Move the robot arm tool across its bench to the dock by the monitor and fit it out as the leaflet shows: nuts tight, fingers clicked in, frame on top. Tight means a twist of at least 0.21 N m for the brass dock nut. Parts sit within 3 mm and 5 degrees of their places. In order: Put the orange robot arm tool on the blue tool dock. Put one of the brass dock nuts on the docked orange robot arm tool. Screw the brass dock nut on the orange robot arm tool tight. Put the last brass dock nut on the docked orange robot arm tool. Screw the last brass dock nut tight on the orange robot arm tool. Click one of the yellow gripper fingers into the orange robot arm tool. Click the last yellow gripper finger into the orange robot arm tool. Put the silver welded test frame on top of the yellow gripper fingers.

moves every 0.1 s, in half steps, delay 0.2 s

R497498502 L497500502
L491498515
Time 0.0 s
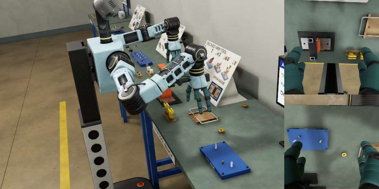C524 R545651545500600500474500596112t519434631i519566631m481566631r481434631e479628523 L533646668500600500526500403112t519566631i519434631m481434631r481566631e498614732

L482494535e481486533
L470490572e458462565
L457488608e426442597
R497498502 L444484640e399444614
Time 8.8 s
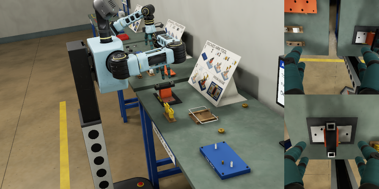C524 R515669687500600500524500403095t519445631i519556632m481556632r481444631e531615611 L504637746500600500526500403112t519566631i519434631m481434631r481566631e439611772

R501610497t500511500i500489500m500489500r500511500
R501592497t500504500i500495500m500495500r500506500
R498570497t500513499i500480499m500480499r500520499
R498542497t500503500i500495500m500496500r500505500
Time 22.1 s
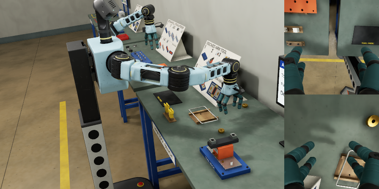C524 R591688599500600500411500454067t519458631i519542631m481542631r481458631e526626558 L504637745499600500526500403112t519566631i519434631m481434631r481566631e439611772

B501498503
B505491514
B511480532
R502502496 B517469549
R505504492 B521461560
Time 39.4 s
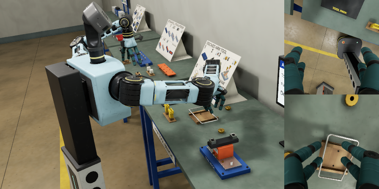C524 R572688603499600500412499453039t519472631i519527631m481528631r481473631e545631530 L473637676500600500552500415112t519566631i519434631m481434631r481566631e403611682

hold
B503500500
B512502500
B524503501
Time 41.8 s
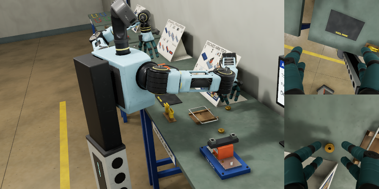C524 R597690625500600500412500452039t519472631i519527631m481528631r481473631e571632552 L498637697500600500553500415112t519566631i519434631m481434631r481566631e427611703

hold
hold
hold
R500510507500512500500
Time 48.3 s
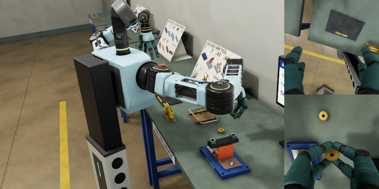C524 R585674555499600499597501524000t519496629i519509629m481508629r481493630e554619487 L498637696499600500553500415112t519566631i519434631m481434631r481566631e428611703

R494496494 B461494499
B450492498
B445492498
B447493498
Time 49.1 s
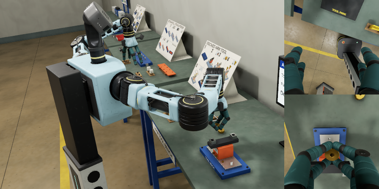C524 R558674532500600500597500524000t519496629i519509629m481508629r481493630e528619465 L472636674500600500552500415112t519566631i519434631m481434631r481566631e404611682

hold
hold
hold
hold
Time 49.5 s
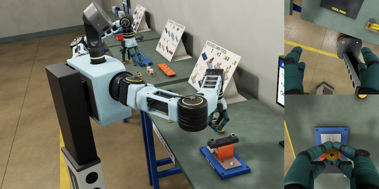C524 R560674534499600499597501524000t519496629i519509629m481508629r481493630e528619465 L474637676499600500552500415112t519566631i519434631m481434631r481566631e403611682

L495498496
hold
hold
R499516503
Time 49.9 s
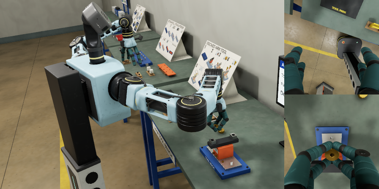C524 R559674533500600500597500524000t519496629i519509629m481508629r481493630e527619465 L473637675500600500552500415112t519566631i519434631m481434631r481566631e403611682

R495536503 L496498498
R495562503
R495580503
R497576502502500499500
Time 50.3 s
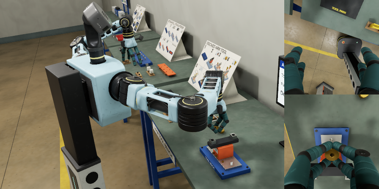C524 R559679534499600499597501524000t520496629i519509629m481508629r481493630e528620465 L473637675500600500552500415112t519566631i519434631m481434631r481566631e403611682

R496560500
R496534498
R496516498
hold
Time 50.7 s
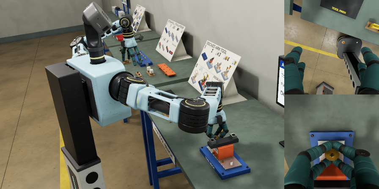C524 R559689534500600500597501524000t520496629i519509629m481508629r481493630e528622466 L473637675499600500552500415112t519566631i519434631m481434631r481566631e403611682

hold
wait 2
R500502496
R499506491
R497510492
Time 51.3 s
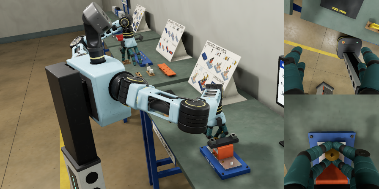C524 R559690534500600500597500524000t520496629i519509629m481508629r481493630e528622466 L473637675499600500552500415112t519566631i519434631m481434631r481566631e403611682

R497510495
R497512499
R499510498
R500512500
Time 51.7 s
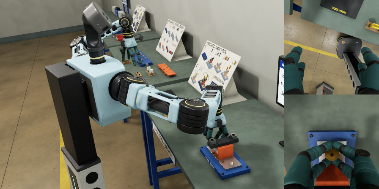C524 R559692533500600500597500524000t520496629i519509629m481508629r481493630e528622465 L473637675499600500552500415112t519566631i519434631m481434631r481566631e403611682

R499510498
R499510498
R499508498
R499506498
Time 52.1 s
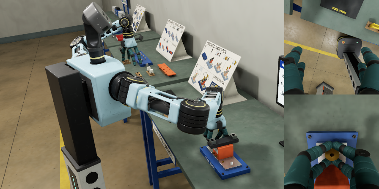C524 R559694533500600500597500524000t520496629i519509629m481508629r481493630e528623466 L473637675499600500552500415112t519566631i519434631m481434631r481566631e403611682

hold
R499500498
hold
hold
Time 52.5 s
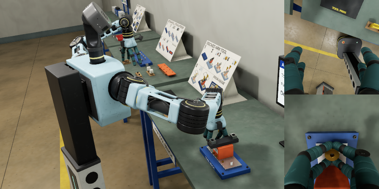C524 R559694533500600500597500524000t520496629i519509629m481508629r481493630e528623466 L473637675500600500552500415112t519566631i519434631m481434631r481566631e403611682

R499500498
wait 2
R499498498
R501496497t499501499i500493497m500494497r500507496
R501494494t499490501i500505500m500506500r500494500
R502492492t499482502i500513501m500514502r500485501
R501490490t499482502i500515502m500516502r500484501
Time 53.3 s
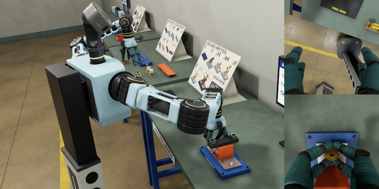C524 R559694533500600500597500524000t520495629i519509629m481508629r481492630e528623466 L473637675499600500552500415112t519566631i519434631m481434631r481566631e403611682

R501490490t499485501i500515501m500514502r500486501
R500494493t500494500i500507501m500507501r500493501
Rt500499500i500502500r500498500
hold
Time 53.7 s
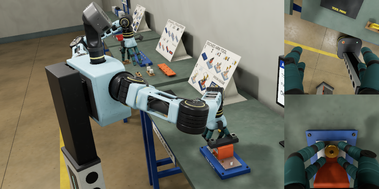C524 R559693532500600500597500524034t518474631i519525631m481524631r481476631e527622465 L473637675500600500552500415112t519566631i519434631m481434631r481566631e403611682

hold
Rt500501500
hold
Rt500481500i500514501m500493502r500507501
Rt500473500i500516501m500491500r500508500
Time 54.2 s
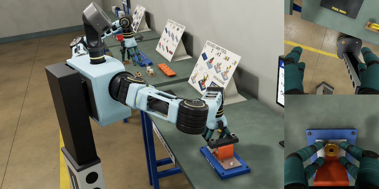C524 R559693532500600500597500524032t519476631i519524631m481524631r481476631e527622465 L473637675499600500552500415112t519566631i519434631m481434631r481566631e403611682

Rt500475500i500516501m500490500r500509500
Ri500516500m500488498r500510499
Ri500515499m500488498r500510499
Ri500511499m500490498r500510498
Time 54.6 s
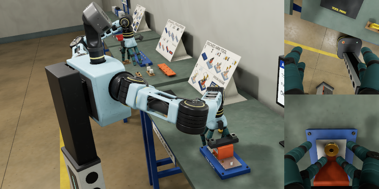C524 R559693532500600500597500524077t519449631i519543632m481513631r481486631e527622465 L473637675499600500552500415112t519566631i519434631m481434631r481566631e403611682

Rm500494498
Rr500505499
hold
hold
R476502503
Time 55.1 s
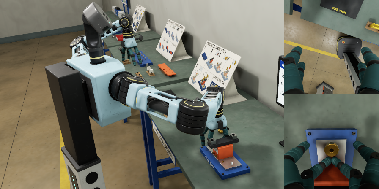C524 R559693532500600500597500524086t519449631i519551631m481507630r481493630e527622465 L473637675499600500552500415112t519566631i519434631m481434631r481566631e403611682

R456506509r500502499
R445506518
R451506527m500497499
R469504544m500495498
R493502552m500495499
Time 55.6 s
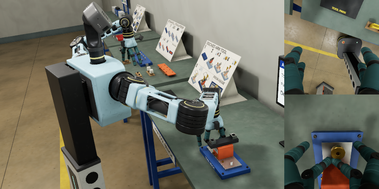C524 R554693533500600500597500523086t519449631i519551631m481507629r481493630e527622464 L473636674499600500552500415112t519566631i519434631m481434631r481566631e403611682

R521502551m500496499
R543502541m500500501
R558502524m500503502
R568502509m500508504
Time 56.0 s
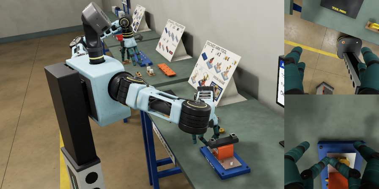C524 R554694541500600499597500524086t519449631i519551631m481499627r481488632e532625470 L473637675500600500552500415112t519566631i519434631m481434631r481566631e403611682

R565500490m500512505
R552498474m500507502r500510496
R531496456m500501500r500511496
R505496449m500497498r500507497
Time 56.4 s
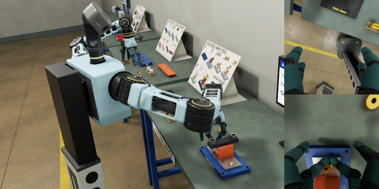C524 R562694543499600500597501524086t519449631i519551631m481507630r481491631e534626473 L473637676500600500552500415112t519566631i519434631m481434631r481566631e403611682

R477498453m500495498r500505498
R454498461
R438498473
R430498487
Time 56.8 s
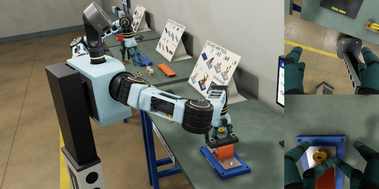C524 R562693534500600500597500524086t519449631i519551631m481512632r481501626e530624467 L474637675499600500552500415112t519566631i519434631m481434631r481566631e403611682

R436500508
R448502526
R469500544m500485494
R487500558
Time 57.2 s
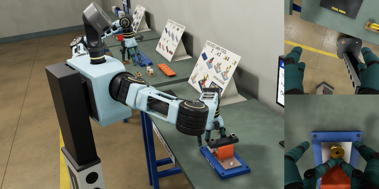C524 R553693532501600499597500523086t519449631i519551631m481512632r481501626e527622464 L474636674499600500552501415112t519566631i519434631m481434631r481566631e403611682

R520500558r500504498
R547502548m500492496
R563502531
R569500515
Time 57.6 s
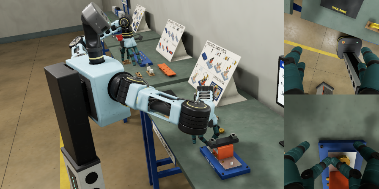C524 R553693542500600499597500524086t519449631i519551631m481502628r481491631e532626470 L473637676500600500552500415112t519566631i519434631m481434631r481566631e403611682

R562498493
R550496478
R527498461
R503502453
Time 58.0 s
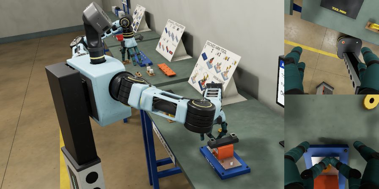C524 R564693543499600500597501524086t519449631i519551631m481503628r481492630e534627473 L473637675499600500552500415112t519566631i519434631m481434631r481566631e403611682

R474504452
R451504457
R435502468
R428500484
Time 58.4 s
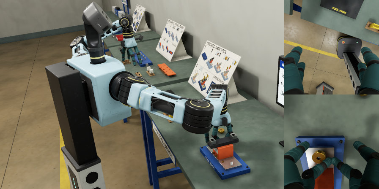C524 R563693535500600500597500524086t519449631i519551631m481510631r481500627e530624468 L474637675499600500552500415112t519566631i519434631m481434631r481566631e403611682

R432502505
R445504526
R469502544
R494500554
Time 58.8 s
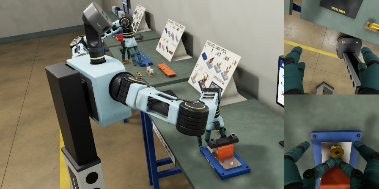C524 R554693532501600500597500523086t519449631i519551631m481510631r481500626e527623464 L473636674499600500552501415112t519566631i519434631m481434631r481566631e403611682

R523500552e533516541
R543502541e531514542
R558502527e527506535
R566504510
